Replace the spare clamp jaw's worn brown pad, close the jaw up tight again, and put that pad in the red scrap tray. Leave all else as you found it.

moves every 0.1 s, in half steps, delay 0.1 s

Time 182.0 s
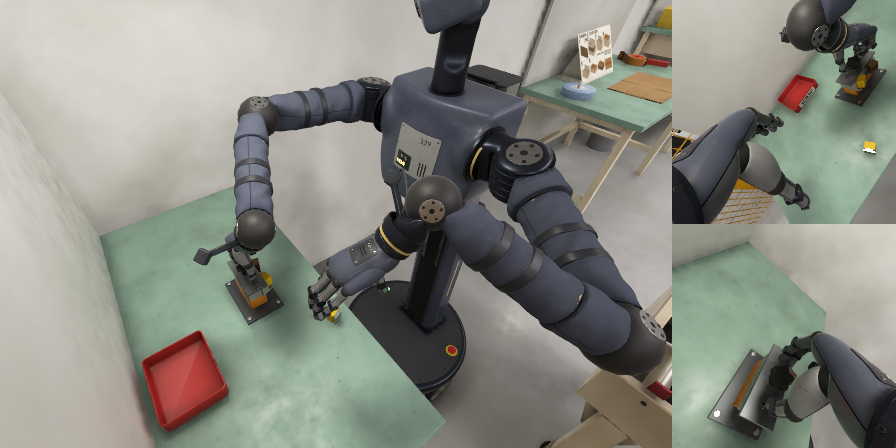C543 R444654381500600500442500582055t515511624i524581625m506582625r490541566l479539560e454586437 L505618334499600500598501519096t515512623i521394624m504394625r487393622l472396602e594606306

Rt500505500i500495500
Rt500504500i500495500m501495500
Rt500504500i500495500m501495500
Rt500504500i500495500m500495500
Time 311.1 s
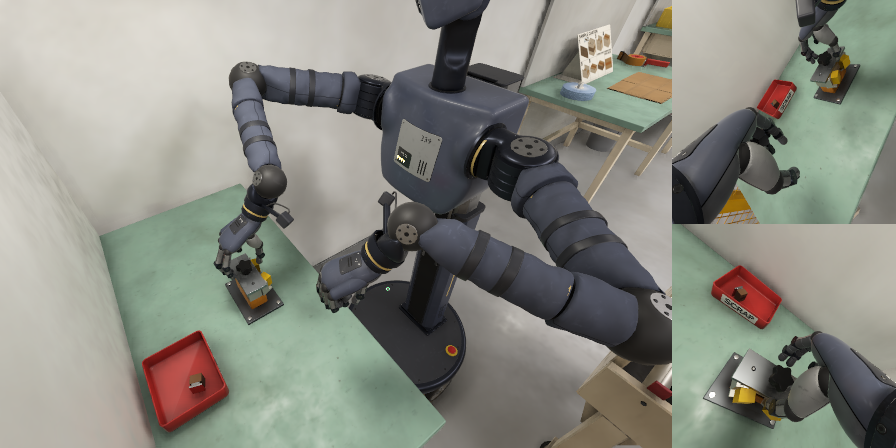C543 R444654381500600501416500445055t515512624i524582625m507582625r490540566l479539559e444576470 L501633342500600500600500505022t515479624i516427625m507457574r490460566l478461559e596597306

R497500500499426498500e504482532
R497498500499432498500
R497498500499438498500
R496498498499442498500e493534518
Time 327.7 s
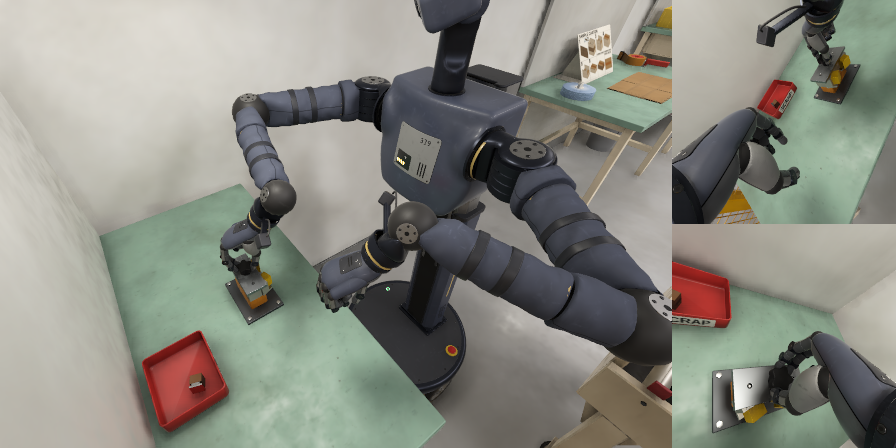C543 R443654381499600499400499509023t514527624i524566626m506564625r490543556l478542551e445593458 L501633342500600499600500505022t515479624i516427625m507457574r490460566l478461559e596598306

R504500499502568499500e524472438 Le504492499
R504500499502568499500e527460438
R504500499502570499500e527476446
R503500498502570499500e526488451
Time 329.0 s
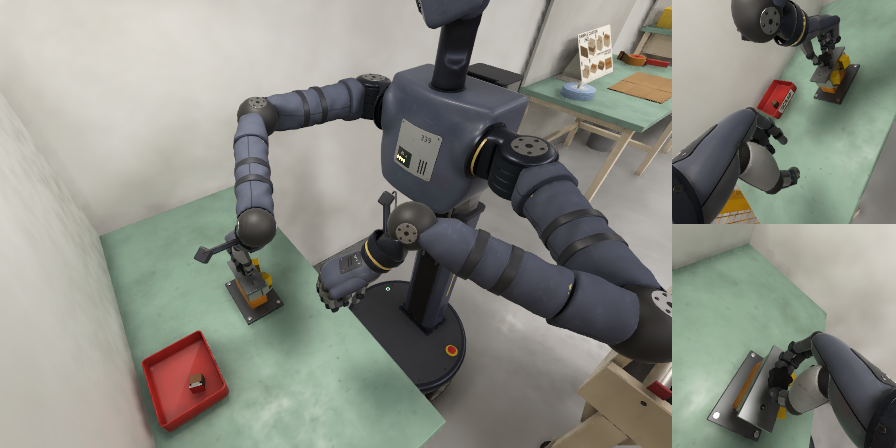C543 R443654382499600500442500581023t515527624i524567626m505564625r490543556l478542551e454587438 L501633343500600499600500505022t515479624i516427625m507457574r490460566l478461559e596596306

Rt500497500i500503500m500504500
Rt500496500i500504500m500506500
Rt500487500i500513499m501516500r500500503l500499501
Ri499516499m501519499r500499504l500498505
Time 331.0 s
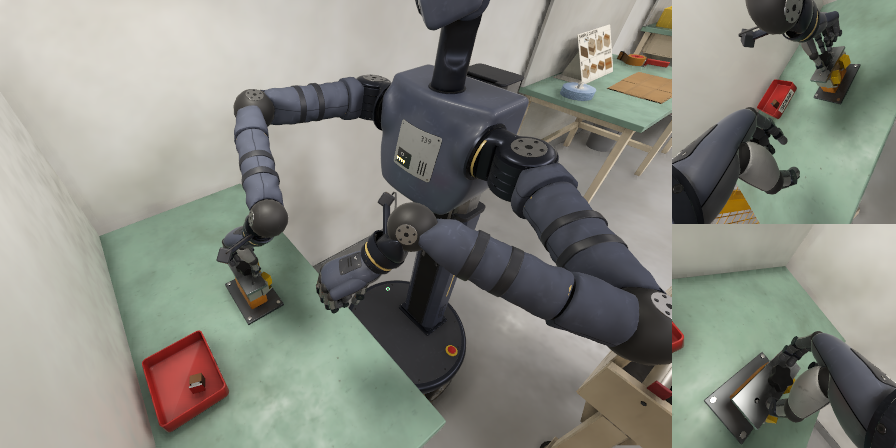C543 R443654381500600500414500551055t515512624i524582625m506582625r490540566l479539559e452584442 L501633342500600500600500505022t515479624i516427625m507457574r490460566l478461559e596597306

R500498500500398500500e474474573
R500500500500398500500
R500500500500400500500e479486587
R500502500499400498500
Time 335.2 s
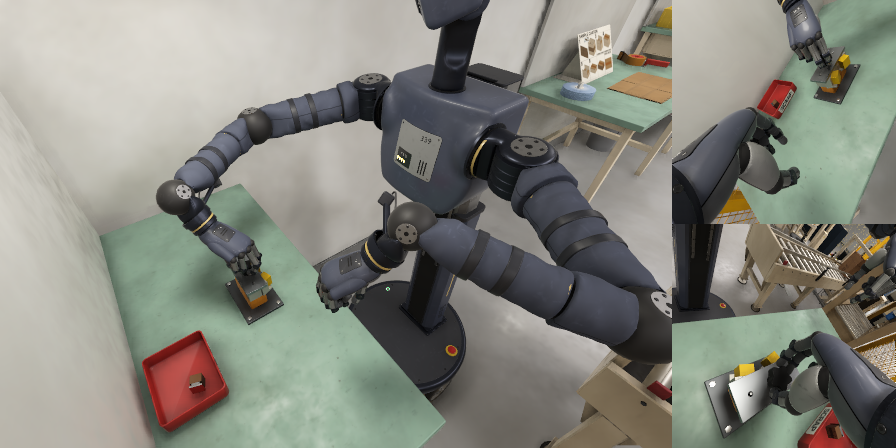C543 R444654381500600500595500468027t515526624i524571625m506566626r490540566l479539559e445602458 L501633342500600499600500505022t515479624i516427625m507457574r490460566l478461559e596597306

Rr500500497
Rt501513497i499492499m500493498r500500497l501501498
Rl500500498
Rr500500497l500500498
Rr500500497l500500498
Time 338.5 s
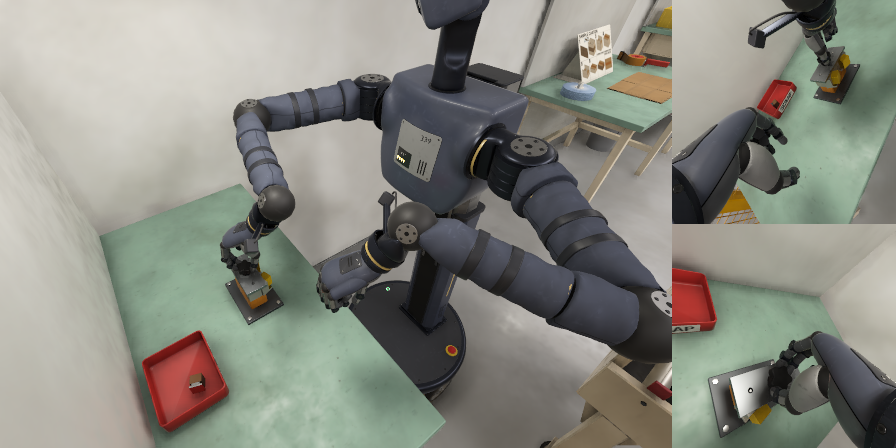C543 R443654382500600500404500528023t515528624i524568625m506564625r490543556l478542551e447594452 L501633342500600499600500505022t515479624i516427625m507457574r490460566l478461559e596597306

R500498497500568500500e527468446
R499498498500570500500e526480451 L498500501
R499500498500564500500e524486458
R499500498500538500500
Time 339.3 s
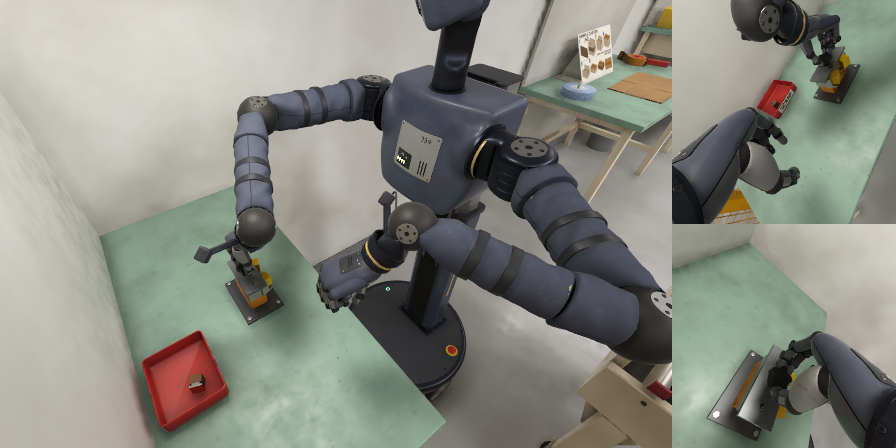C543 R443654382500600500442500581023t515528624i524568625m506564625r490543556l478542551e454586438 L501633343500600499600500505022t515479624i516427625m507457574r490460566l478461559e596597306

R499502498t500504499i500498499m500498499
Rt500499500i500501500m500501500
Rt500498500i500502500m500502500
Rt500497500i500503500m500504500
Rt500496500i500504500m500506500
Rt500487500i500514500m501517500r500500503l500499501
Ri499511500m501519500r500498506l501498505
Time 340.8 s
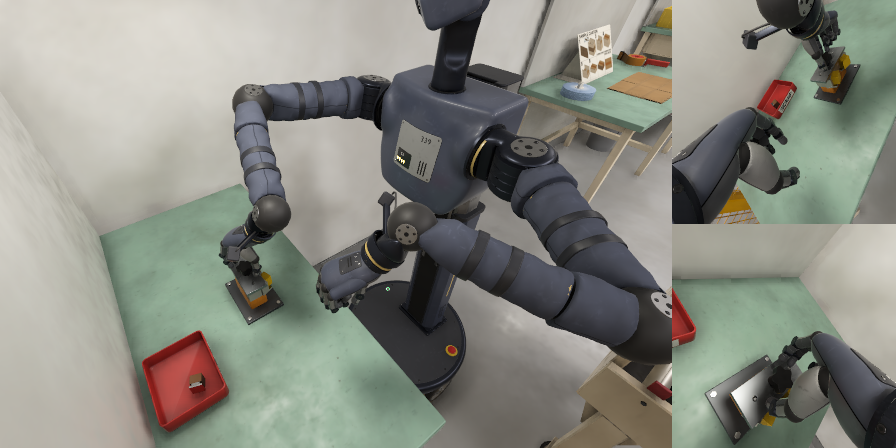C543 R443654381500600500407500538055t515512624i524581625m506582625r490541565l479539559e450581447 L501633342500600500600500505022t515479624i516427625m507457574r490460566l478461559e596597306

R500500500500400500500
R503500500500400500500e481488586
R502500503500398500500
R501498502499398498500e488496585
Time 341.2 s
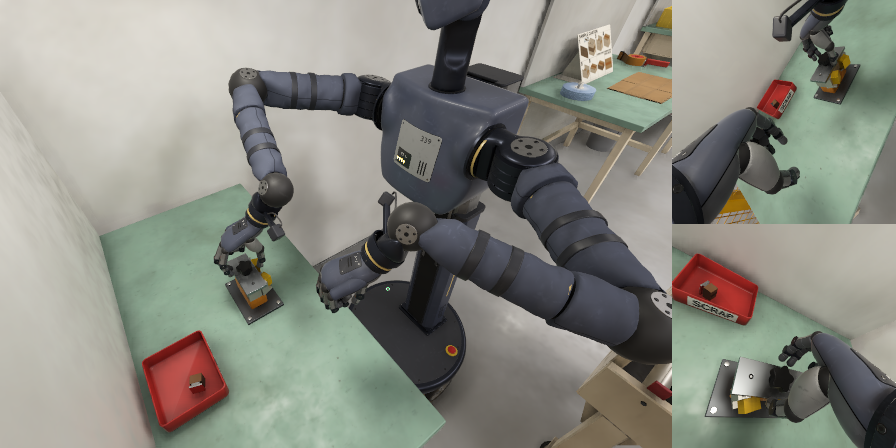C543 R444654381500600501407500464055t515512624i524581625m506582625r490540566l479539560e445578463 L501633342500600500600500505022t515479624i516427625m507457574r490460566l478461559e596597306

R498498501499406498500
R498500501497418500500e500486544
R498502501499428498500
R496498498499436498500
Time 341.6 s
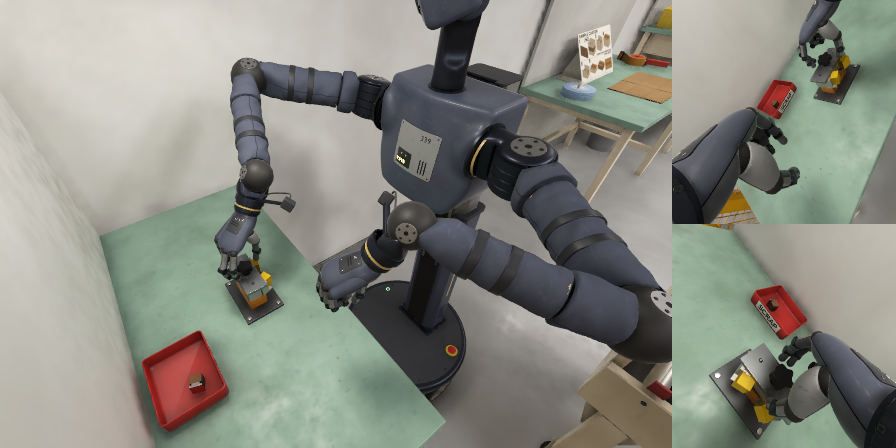C543 R444654381499600501445500416055t515512624i524581625m506582625r490540566l479539560e444576477 L501633343500600499600500505022t515479624i516427625m507457574r490460566l478461559e596597306

R496498498499440498500
R496498498498442501500
R497500500498442501500e490564517
R498502501500436500500e488598511
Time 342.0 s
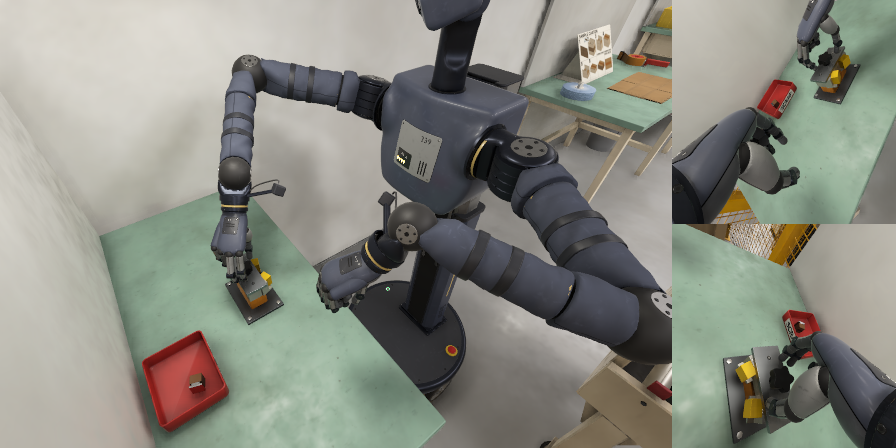C543 R444654381500600500489500401055t515512624i524581625m506582625r490540566l479539560e444577480 L501633342500600499600500505022t515479624i516427625m507457574r490460566l478461559e596597306

R498502501500428500500e494606495 Le500494500
R498500501500420500500e500590470 Le500502500
R500502500500410500500
R500500497500400500500
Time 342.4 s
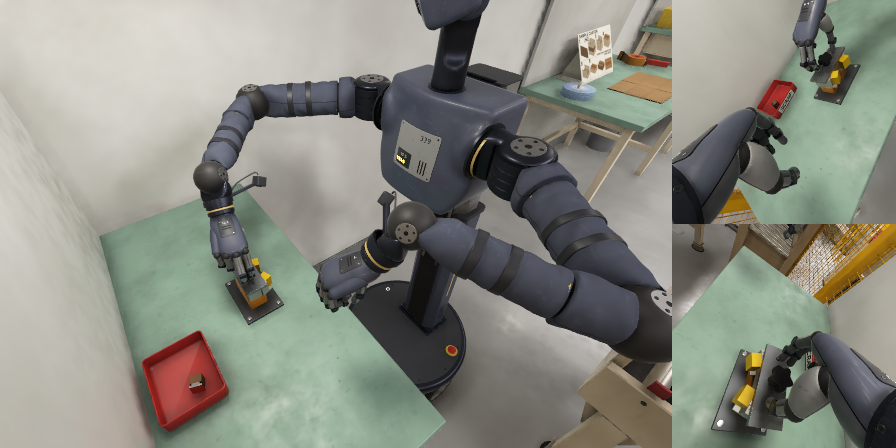C543 R444654381500600500538500407055t515512624i524581625m506582625r490540566l479539560e442597479 L501633343500600499600500505022t515479624i516427625m507457574r490460566l478461559e596597306

R502500496500396500500
R500498497500410500500
R500498500501448502500
R498500501
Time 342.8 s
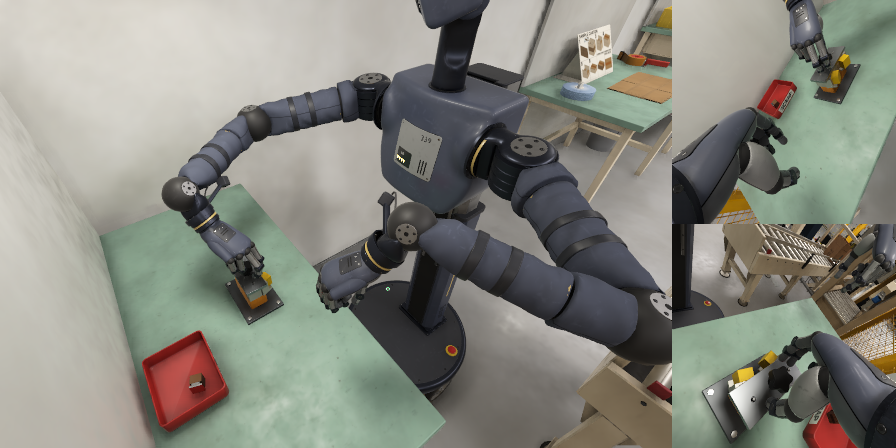C543 R444654381501600499592499461055t515512624i524581625m506582625r490540566l479539560e445602461 L501633342500600499600500505022t515479624i516427625m507457574r490460566l478461559e596597306

hold
hold
hold
hold
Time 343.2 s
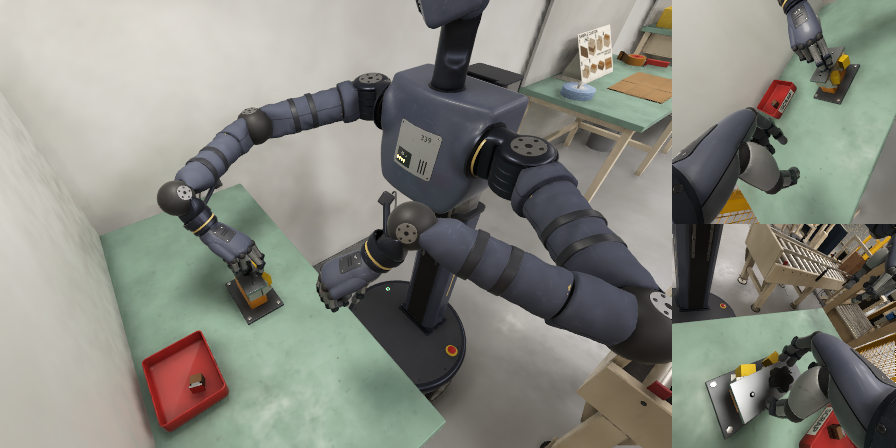C543 R444654382500600500595500468055t515512624i524581625m506582625r490540566l479539560e446602458 L501633343500600499600500505022t515479624i516427625m507457574r490460566l478461559e596597306

hold
Rt500502500i500498500m500499500
Rt500505500i500495500m500495500
hold
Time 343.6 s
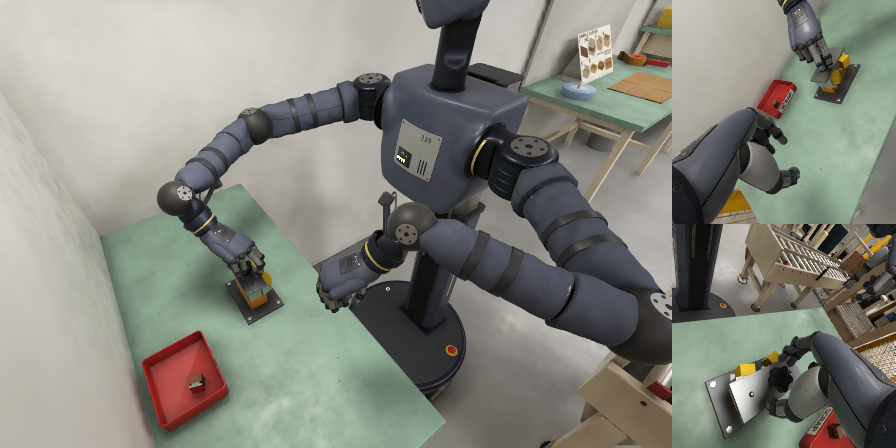C543 R444654381500600500595500468054t515512624i524581625m506582625r490540566l479539560e446602458 L501633342500600499600500505022t515479624i516427625m507457574r490460566l478461559e596597306

Rt500504500i500495500m500495500
Rt500504500i500496500m500496500
Ri500496500m500496500
Rt500503500i500496500m500496500
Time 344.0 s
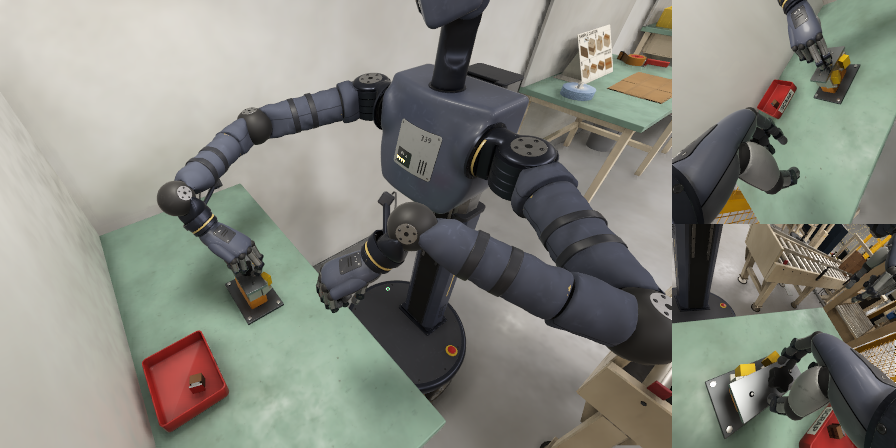C543 R444654381500600500595500468044t515517624i524576625m506577625r490540566l479539560e446602458 L501633342500600499600500505022t515479624i516427625m507457574r490460566l478461559e596597306

Rt500503500i500496500m500496500
Rt500503500i500496500m500496500
Rt500503500i500496500m500496500
Rt500503500i500501500m500496500
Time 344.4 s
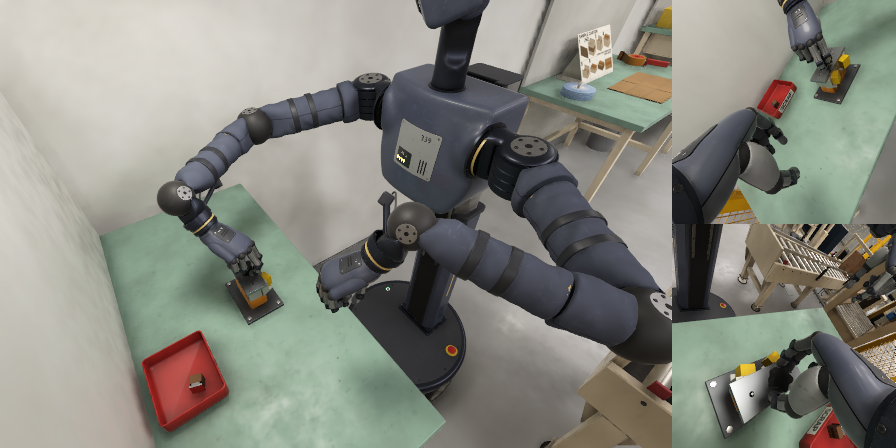C543 R444654381500600500595500468034t515522624i524570625m506570625r490540566l479539560e446602458 L501633342500600499600500505022t515479624i516427625m507457574r490460566l478461559e596597306

Rt500503500m500496500
Rt500503500m500496500
Rt500503500m500501500
Rt500504500
Rt500499500m500499500
Rt500504499i500497500m500495499r500500499l500500499
Rt500507498i499496499m500493498r500500497l501500497
Rm500495498
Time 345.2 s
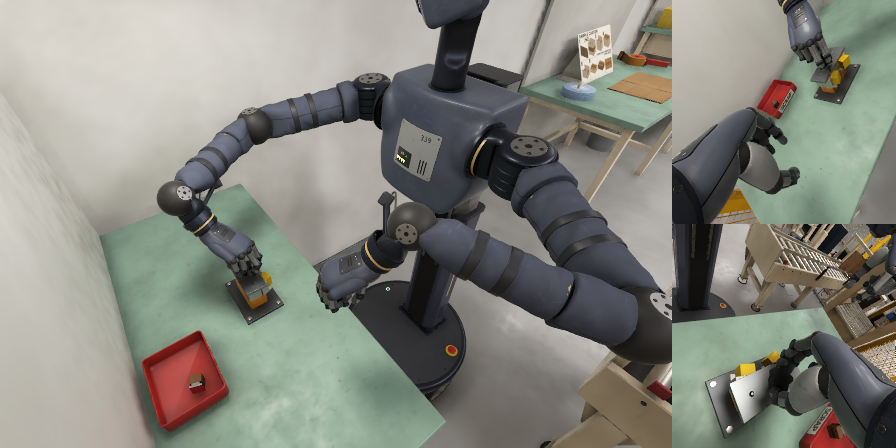C543 R444654381500600500595500468028t515526624i524571625m506567625r490540565l479539559e446602458 L501633342500600499600500505022t515479624i516427625m507457574r490460566l478461559e596597306

Rt501510498i499496499m500495498r500500497
R500498500500516500500t501512497i500495499m500494498r500500497l500500498e495494521
R500498500500540500500i500494499l500500498
R500498503500556500500t501512497r500500497l500500498
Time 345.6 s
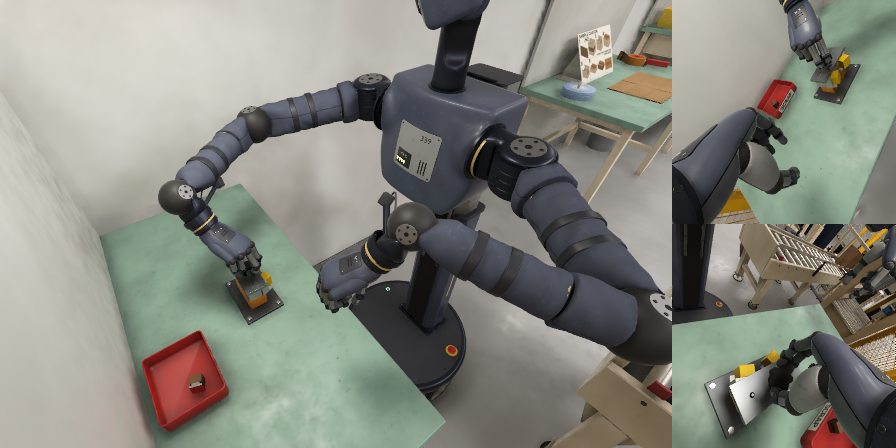C543 R444654381500600500592500460026t515527624i524570625m506565625r490540561l479539556e445602460 L501633342500600500600500505022t515479624i516427625m507457574r490460566l478461559e596597306

R501498502497560500500r500501497l501501498
R502498499497560500500t502512497i499493499m500494498l500501498e491488559
R501496502500560500500t502513497r500501498l500501498
R501498502500560500500t502512497i499494499r500501498l500501498
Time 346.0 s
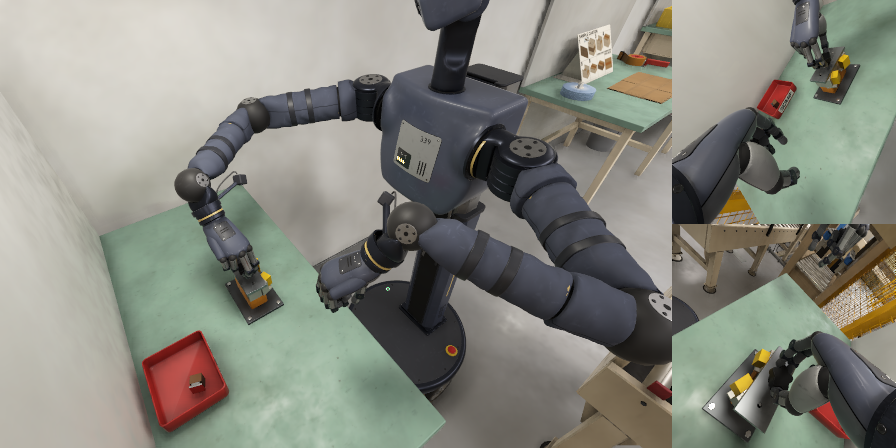C543 R444654381500600500566500425025t515527624i524570625m506565625r490541558l479540553e443601472 L501633343500600499600500505022t515479624i516427625m507457574r490460566l478461559e596598306

R502498499500560500500t502513497i498493499
R503498500500560500500t502514496i498493498m500493498r499501499l500501499
R503498500498560501500t502513497i498494499m500495499r499501499
R503500500498560501500t502515496i499493498m500494498e499466523
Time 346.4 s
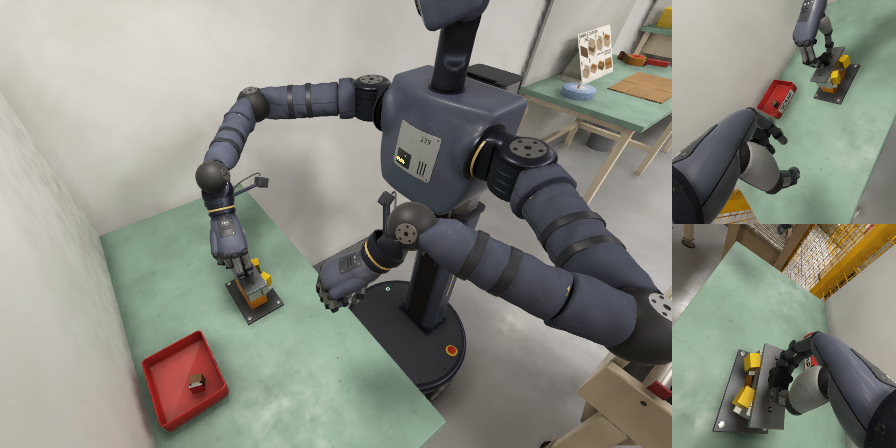C543 R444654381500600500527500404025t515527624i524569625m506565625r490542557l479541552e442597481 L501633343500600499600500505022t515479624i516427625m507457574r490460566l478461559e596598306

R503500500500560500500t503517495i499492498m500493497r500501499
R503500500499560498500t503518495i499491498m500492497
R500498500499560498500
R502498499502560499500
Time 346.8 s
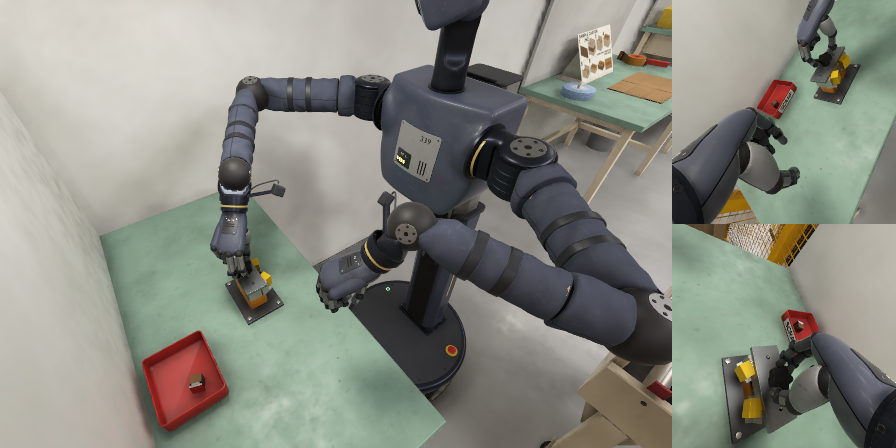C543 R444654381500600499489499401024t514528624i524569625m506565625r490543556l478542551e442591484 L501633342500600499600500505022t515479624i516427625m507457574r490460566l478461559e596598306

R502500499503562500500
R502500499501562502500
R500498497500560500500e499500468
R502498499500560500500
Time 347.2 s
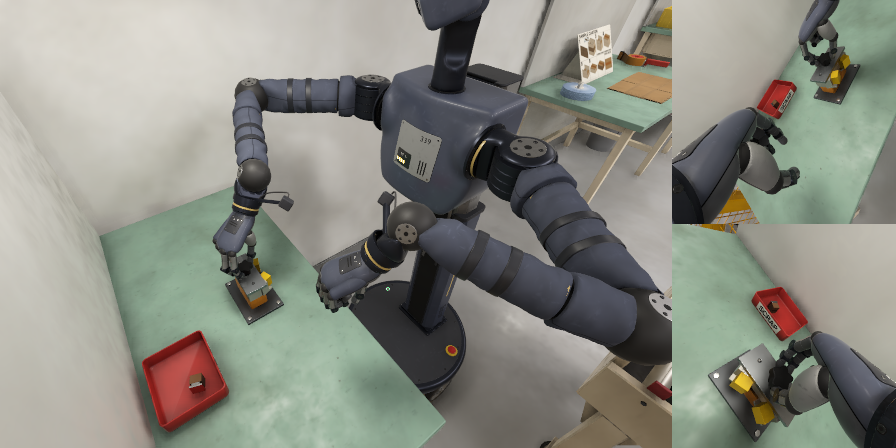C543 R443654381500600500443500418024t515528624i524569625m506565625r490543556l478542551e442591481 L501633342500600499600500505022t515479624i516427625m507457574r490460566l478461559e596598306

R502498499501562502500
R502498499501562502500e504502448
R502498499502560499500
R502498499502560499500
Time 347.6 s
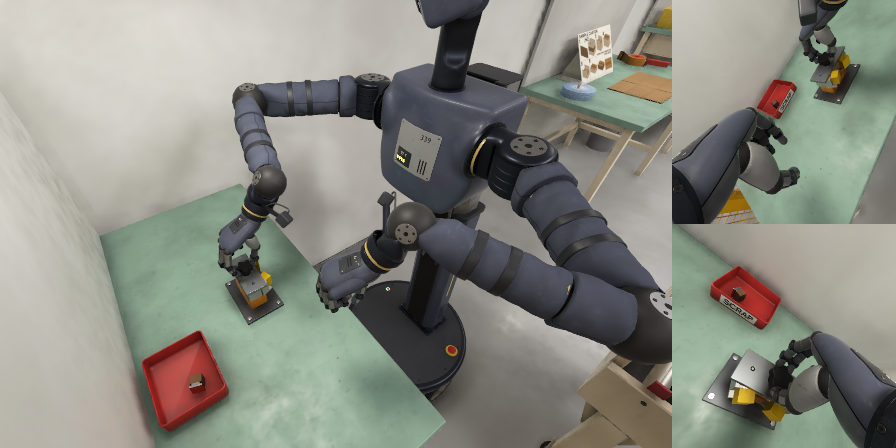C543 R443654381500600499413499450024t515528624i524569625m506565625r490543556l478542551e442591473 L501633343500600499600500505022t515479624i516427625m507457574r490460566l478461559e596597306

R502498499503562500500e509504441
R502498499501562502500
R502498499501562502500
R502498499502562499500e514508445
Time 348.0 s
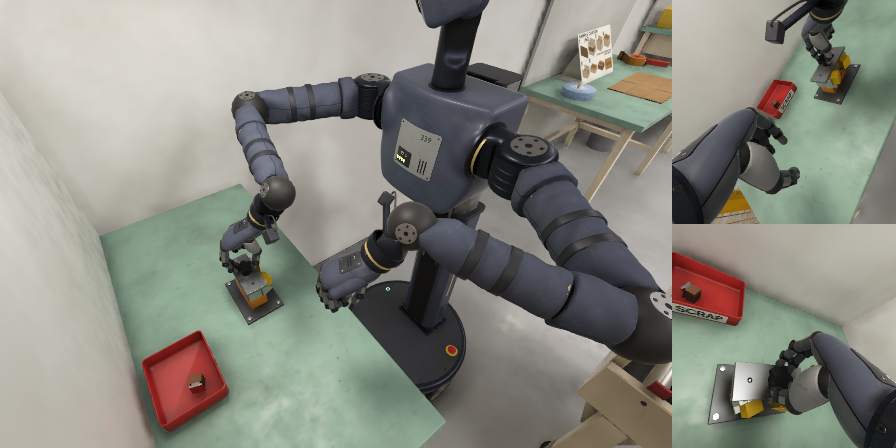C543 R443654381499600499400499492024t515528624i524569625m506565625r490543556l478542551e444592462 L501633342500600499600500505022t515479624i516427625m507457574r490460566l478461559e596597306

R502498499502560499500e515498447
R502498499502560499500e519480444 Le502502499
R502498499502562499500e523462443
R502498499502562499500e524466445
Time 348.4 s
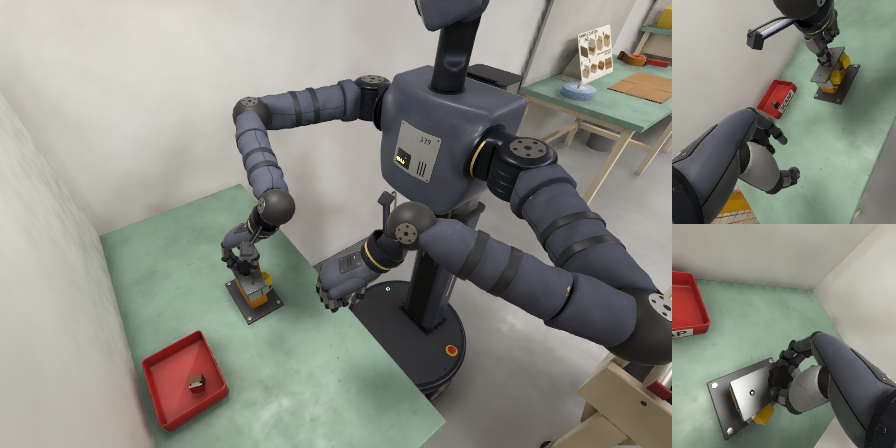C543 R443654382500600499405500531023t515528624i524569625m506565625r490543556l478542551e447592451 L501633343500600499600500505022t515479624i516427625m507457574r490460566l478461559e596598306

R500498500502560499500
R500500500502560499500e521500457
R500500500502560499500e524486458
R500498500502544499500 L500498500
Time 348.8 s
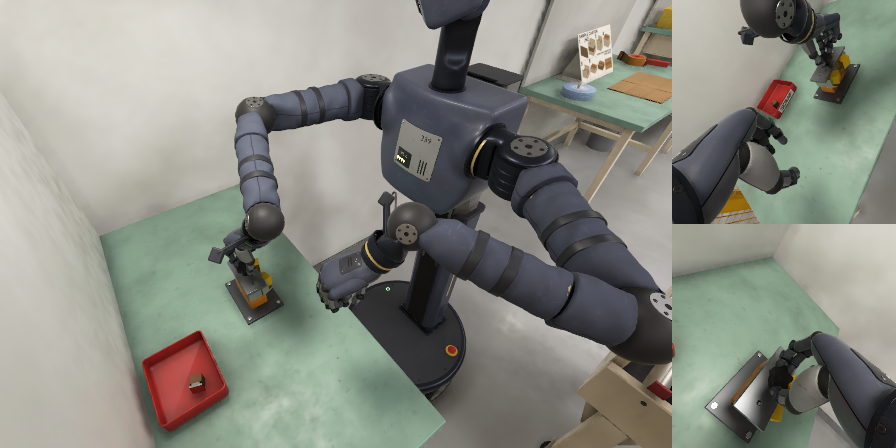C543 R443654382499600499431500572023t515528624i524569625m505565625r490543556l478542551e452588441 L501633343500600499600500505022t515479624i516427625m507457574r490460566l478461559e596597306

R500498500502520499500e509492486
hold
Rt503513496i498493498m501494498l500500499
Rt502511497i498494498m501495498
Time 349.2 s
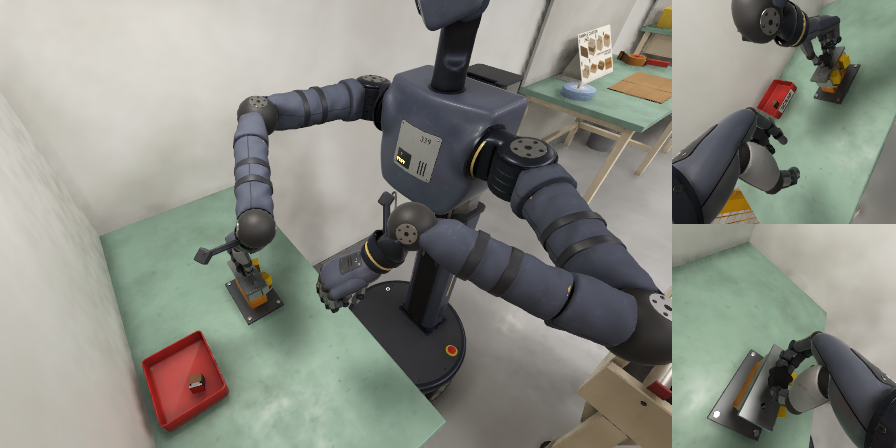C543 R443654382500600500442500581023t515528624i524569625m505565625r490543556l478542551e454586437 L501633342500600499600500505022t515479624i516427625m507457574r490460566l478461559e596598306

R500500500t501505499i499497499m500498499l501500500
R498502501t499500500i501500500m499500500l500500501
Rt500498500i500501500m499502500
Rt500497500i500503500m500503500
Rt500497500i500504500m500505500
Rt500490500i500510500m501512500r500499502l500500501
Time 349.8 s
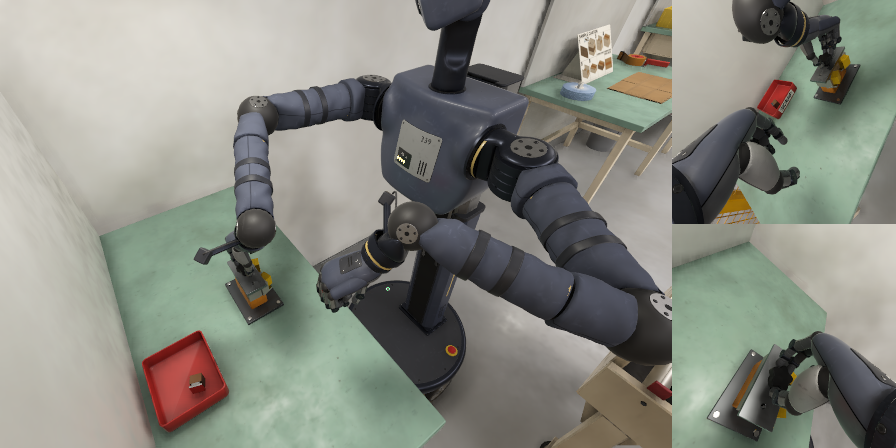C543 R443654382500600500442500581028t515526624i525571625m505567625r490543556l478542551e454586437 L501633342500600499600500505022t515479624i516427625m507457574r490460566l478461559e596598306

Rt500487500i499511500m501515500r500498506l501497503
Ri499507500m501511500r500499505l501499503
Rr500499503l501498505
Rr500500502l501499504
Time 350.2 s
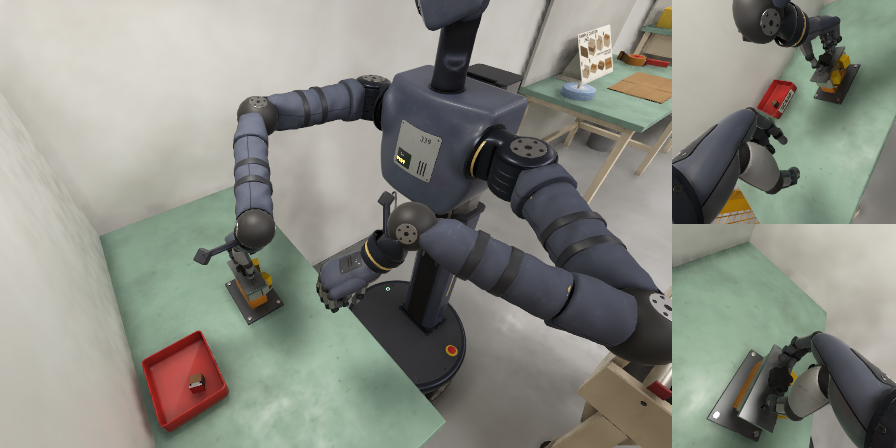C543 R443655382500600500442500581053t515514624i524582625m506581625r490541560l478540554e454586437 L501633342500600499600500505022t515479624i516427625m507457574r490460566l478461559e596598306

R500500500500474500500r500500502l500499504
R498500501500432500500r500500502l500500502
R498500501500406500500r500500502l500500502e476466552
R500496500500398500500r500500502
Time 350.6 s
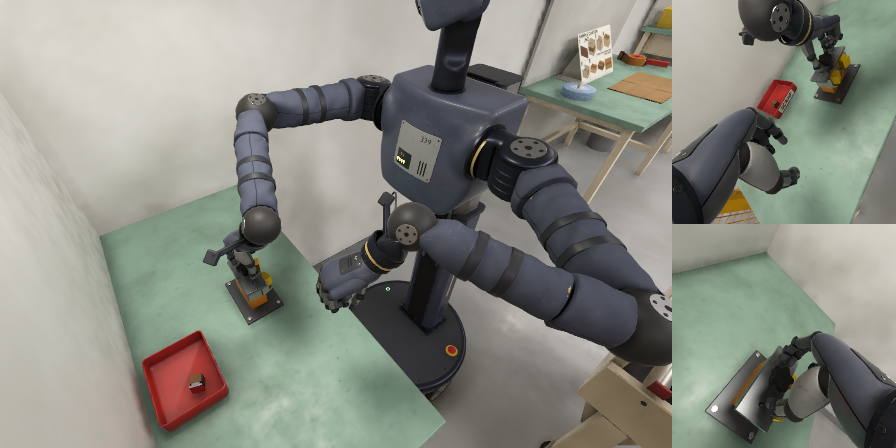C543 R443655382500600500425500566055t515512624i524582625m506582625r490541563l478539558e452585441 L501633342500600500600500505022t515479624i516427625m507457574r490460566l478461559e596598306

R501496502500398500500r500500502
R501500502500398500500e476478579
R500500500500398500500r500499501
R500500500499398498500e481490589
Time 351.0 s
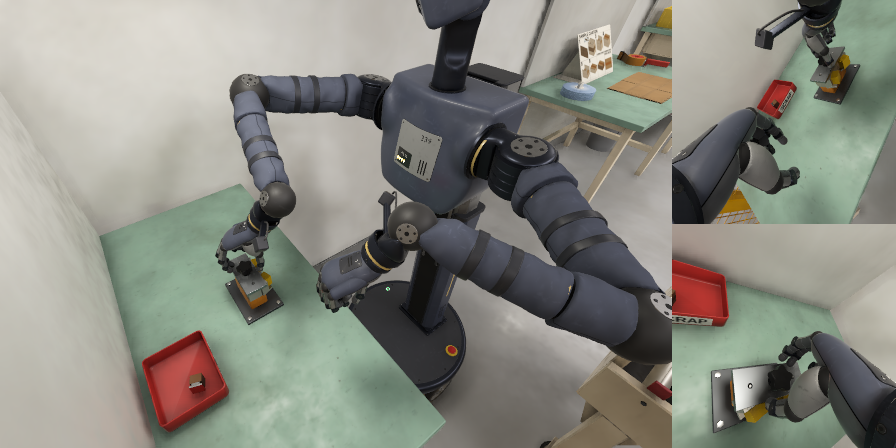C543 R443655381500600501400500496055t515512624i524582625m506582625r490541565l479539560e447578455 L501633342500600500600500505022t515479624i516427625m507457574r490460566l478461559e596598306

R500498500499398498500
R500500503497398500500e490496581
R498500501497408500500
R500500500499422498500e501484539
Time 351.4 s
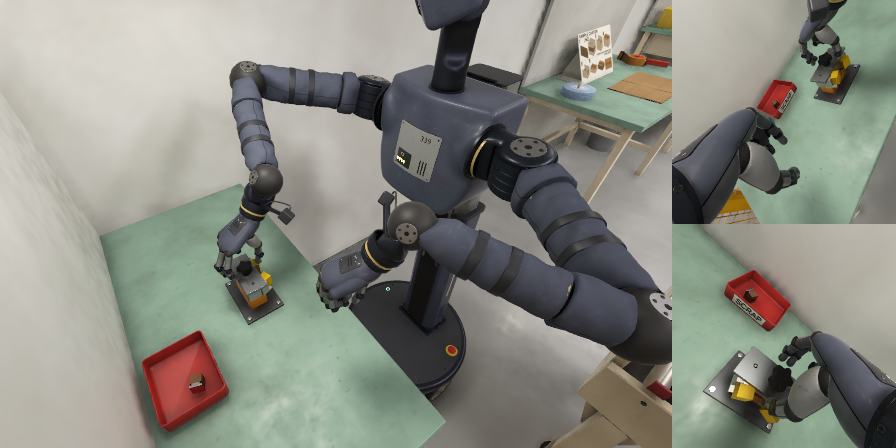C543 R444655381500600501430500428055t515512624i524582625m506582625r490540566l479539560e444577473 L501633343500600499600500505022t515479624i516427625m507457574r490460566l478461559e596598306

R499500498499430498500
R498498497500436500500
R497498500500442500500
R496498501500444500500e492538516
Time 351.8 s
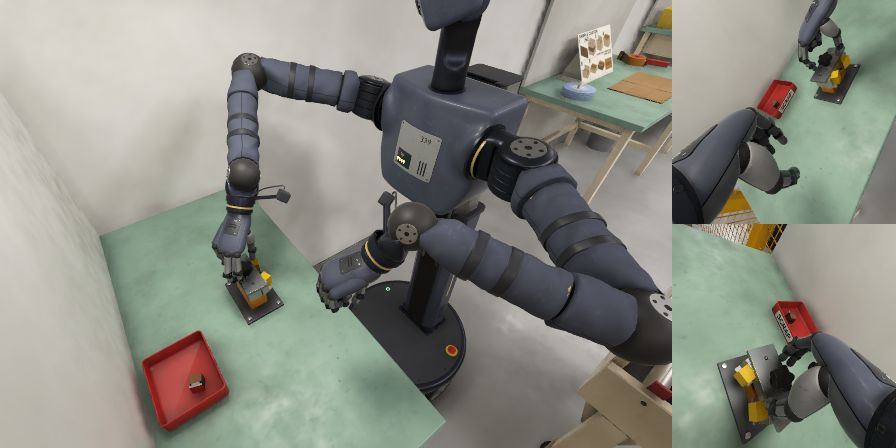C543 R444655381500600501477501403055t515512624i524582625m506582625r490540566l479539560e444574478 L501633342500600499600500505022t515479624i516427625m507457574r490460566l478461559e596598306

R496498501497444500500e489570518
R498500501499438498500e490592510
R501502502500430500500e494596495 Le500504500
R501500502500422500500
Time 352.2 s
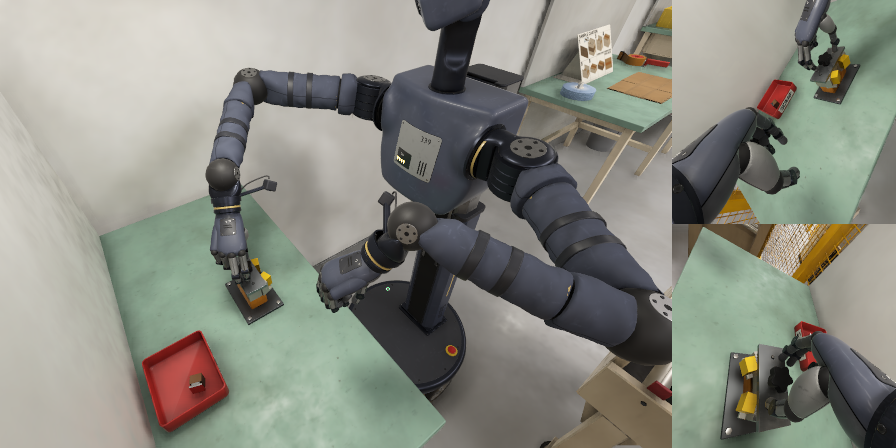C543 R444654381500600500519500402055t515512624i524582625m506582625r490540566l479539560e442587481 L501633343500600499600500505022t515479624i516427625m507457574r490460566l478461559e596598306

R500500500500410500500
R500500497500400500500
R500502497500396500500
R499500498500406500500e519502404
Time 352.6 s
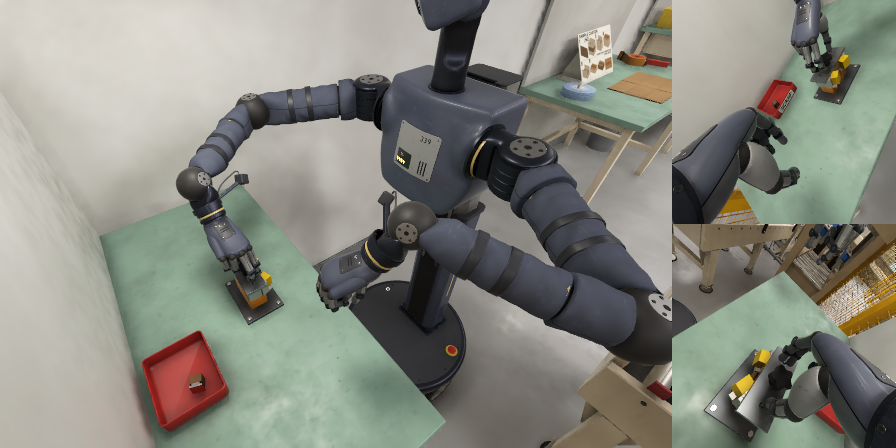C543 R444655382500600500574500433055t515512624i524582625m506582625r490540566l479539560e443599471 L501633343500600499600500505022t515479624i516427625m507457574r490460566l478461559e596598306

R500500500501444502500 Le500494500
R498498501500480503500
hold
R500500503501500502500
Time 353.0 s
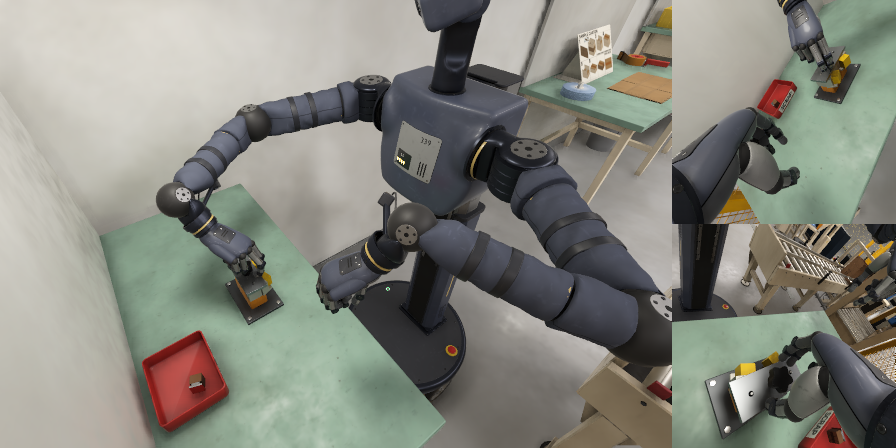C543 R444655381501600499596499471055t515512624i524582625m506582625r490540566l479539560e445599458 L501633342500600499600500505022t515479624i516427625m507457574r490460566l478461559e596597306

hold
hold
hold
Rt500501500i500499500m500499500
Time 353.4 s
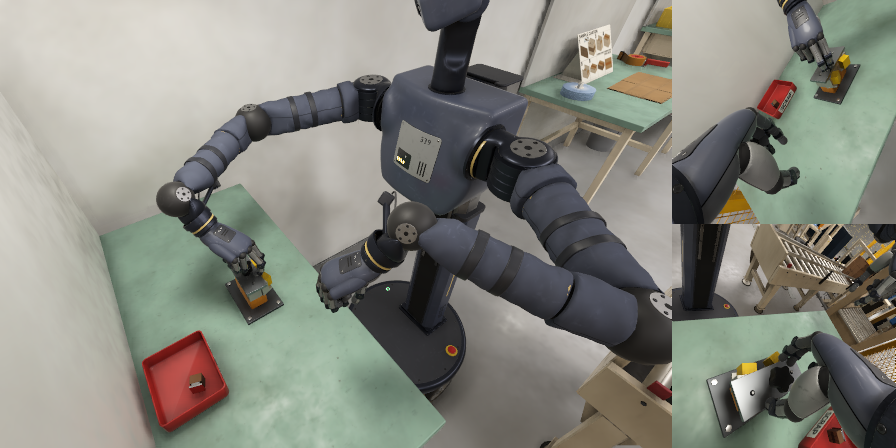C543 R444655382500600500596500472055t515512624i524582625m506582625r490540566l479539560e445599458 L501633342500600499600500505022t515479624i516427625m507457574r490460566l478461559e596597306

Rt500505500i500495500m500495500
hold
Rt500505500i500495500m500495500
Rt500504500i500495500m500495500
